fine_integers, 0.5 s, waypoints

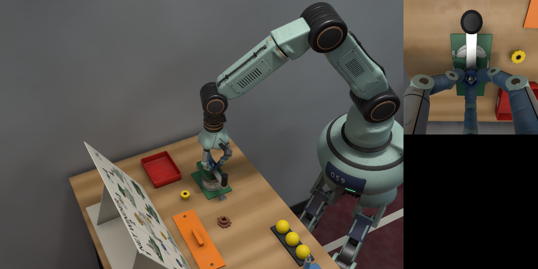R 386 -309 102, 0 1 -100, 61 -79 -1, 22, tips 0 -18 146, 16 9 146, -17 10 146. Base. Camera 1207 342 1118, -58 -49 -65, -65 76 0
38577,-30891,10169,-29654,-10114,24,2187,0,-1847,14625,1636,944,14638,-1688,964,14648,0,0,0

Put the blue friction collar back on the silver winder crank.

38579,-30901,8984,-29657,-10116,20,736,0,-1372,14420,1004,597,14342,-955,618,14333,-2,3,0
